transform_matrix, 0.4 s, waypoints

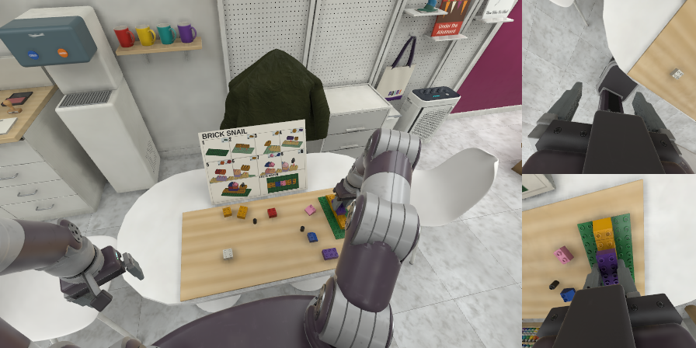R 436 -446 59, 6 9 -99, -6 -99 -9, 31. L 265 262 238, 0 0 -100, 34 -94 0, 94. Base. Camera 17 -21 817, 64 -17 -75, -25 -97 0
right matrix: 0.996 -0.060 0.062 0.436 -0.065 -0.994 0.086 -0.446 0.056 -0.090 -0.994 0.059; gripper: 0.031
left matrix: 0.942 0.337 0.003 0.265 0.337 -0.942 0.001 0.262 0.003 0.000 -1.000 0.238; gripper: 0.094
base: 0.000 0.000 0.000

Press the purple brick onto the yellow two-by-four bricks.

right matrix: 0.998 -0.063 0.003 0.438 -0.063 -0.998 0.003 -0.443 0.003 -0.003 -1.000 0.043; gripper: 0.022
left matrix: 0.942 0.337 0.002 0.264 0.337 -0.942 0.000 0.264 0.002 0.000 -1.000 0.238
